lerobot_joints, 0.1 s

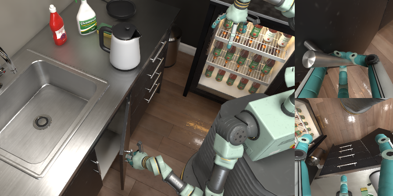R joints 133 1 -96 61 -99 134 103, 451 30 1134, 0 0 -100, 0 100 0, 142, tips 0 -82 147, 71 41 147, -71 41 147. L joints -34 14 49 121 52 -67 109, 233 578 603, 61 39 -69, 54 -84 0, 0, tips 0 12 144, 5 3 143, -3 -4 144. Torso joints 205. Camera -289 754 1921, 53 -25 -81, -34 -94 7
{"right_j1.pos": 132.8, "right_j2.pos": 1.4, "right_j3.pos": -96.1, "right_j4.pos": 61.2, "right_j5.pos": -99.4, "right_j6.pos": 134.4, "right_j7.pos": 103.4, "right_grip.pos": 100, "right_thumb_x.pos": 0.0, "right_thumb_y.pos": -81.8, "right_thumb_z.pos": 146.7, "right_index_x.pos": 70.7, "right_index_y.pos": 40.7, "right_index_z.pos": 146.7, "right_middle_x.pos": -70.7, "right_middle_y.pos": 40.7, "right_middle_z.pos": 146.7, "left_j1.pos": -33.8, "left_j2.pos": 13.6, "left_j3.pos": 49.4, "left_j4.pos": 120.6, "left_j5.pos": 52.1, "left_j6.pos": -66.6, "left_j7.pos": 109.0, "left_grip.pos": 0, "left_thumb_x.pos": 0.0, "left_thumb_y.pos": 11.9, "left_thumb_z.pos": 144.2, "left_index_x.pos": 4.7, "left_index_y.pos": 3.1, "left_index_z.pos": 143.4, "left_middle_x.pos": -2.7, "left_middle_y.pos": -4.0, "left_middle_z.pos": 144.3, "t1.pos": 204.9}

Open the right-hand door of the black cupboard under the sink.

{"right_j1.pos": 132.8, "right_j2.pos": 1.3, "right_j3.pos": -96.1, "right_j4.pos": 61.1, "right_j5.pos": -99.4, "right_j6.pos": 134.4, "right_j7.pos": 103.3, "right_grip.pos": 100, "right_thumb_x.pos": 0.0, "right_thumb_y.pos": -81.8, "right_thumb_z.pos": 146.7, "right_index_x.pos": 70.7, "right_index_y.pos": 40.7, "right_index_z.pos": 146.8, "right_middle_x.pos": -70.7, "right_middle_y.pos": 40.7, "right_middle_z.pos": 146.8, "left_j1.pos": -40.8, "left_j2.pos": 11.7, "left_j3.pos": 46.8, "left_j4.pos": 126.0, "left_j5.pos": 57.2, "left_j6.pos": -63.9, "left_j7.pos": 103.6, "left_grip.pos": 0, "left_thumb_x.pos": 0.0, "left_thumb_y.pos": 2.1, "left_thumb_z.pos": 139.3, "left_index_x.pos": -10.7, "left_index_y.pos": 6.0, "left_index_z.pos": 134.5, "left_middle_x.pos": 10.1, "left_middle_y.pos": 6.0, "left_middle_z.pos": 134.3, "t1.pos": 204.9}
